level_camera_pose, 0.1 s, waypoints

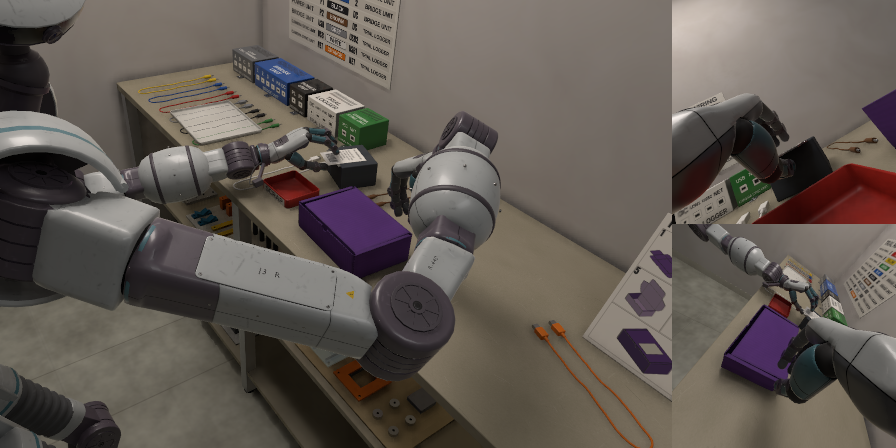R 196 683 1037, 1 100 -1, -51 2 86, 20, tips 22 38 153, 30 78 154, 6 78 154. L 20 766 1426, 82 50 28, -47 87 -16, 35, tips 22 -30 153, 30 -86 154, 6 -86 154. Base. Camera 1697, 3 57 82, 100 -6 0
R549671509501600499449502586020t500500500i500500500m500500500 L505692606582550528453587484035t500500500i500500500m500500500 B500500500

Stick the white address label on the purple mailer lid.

Rt499500500 L505691606582550528453587483025t500494500i500506500m500506500
